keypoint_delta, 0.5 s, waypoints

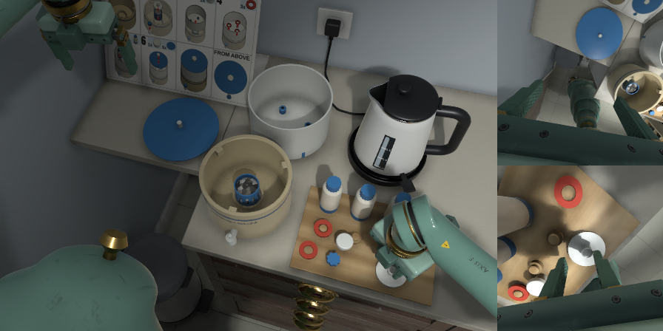R 230 870 272, 0 100 0, 53 0 -85, 40. L -299 566 548, 0 100 0, 99 0 -14, 110. Camera 919, -5 86 50, 100 6 0

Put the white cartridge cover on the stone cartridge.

R510521492500500500500500499 L500500500
